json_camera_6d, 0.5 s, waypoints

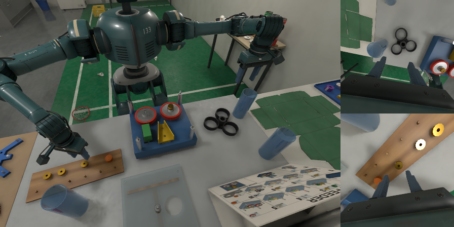R -376 176 640, -1 65 76, -98 -14 11, 46. L 325 -150 663, -1 65 76, -97 19 -18, 60. Base. Camera 693, 1 -65 -76
{"right": {"position": [-0.376, 0.176, 0.640], "rotation": [-0.176, 0.746, -0.642, -0.984, -0.138, 0.109], "gripper": 0.046}, "left": {"position": [0.325, -0.150, 0.663], "rotation": [0.256, 0.733, -0.630, -0.967, 0.187, -0.175], "gripper": 0.060}, "base": [0.000, 0.000, 0.000]}

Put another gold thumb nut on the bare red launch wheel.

{"right": {"position": [-0.385, 0.226, 0.682], "rotation": [-0.087, 0.752, -0.653, -0.996, -0.071, 0.050], "gripper": 0.046}, "left": {"position": [0.324, -0.149, 0.663], "rotation": [0.256, 0.733, -0.630, -0.967, 0.187, -0.176], "gripper": 0.060}, "base": [0.000, 0.000, 0.000]}
